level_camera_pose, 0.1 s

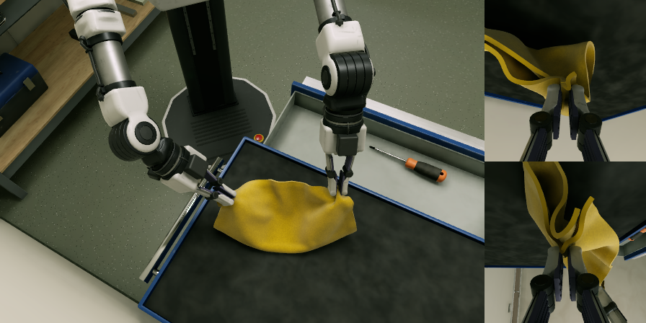R -68 688 299, 64 74 -18, 27 0 96, 4. L 150 666 306, 1 85 -53, 100 0 3, 7. Camera 1766, -5 88 48, 100 5 0
R483672325564574482527500596004 L537667327501585447600500503007

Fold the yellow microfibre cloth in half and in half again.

R482667322565574482527500596000 L538666325501585447600500503004
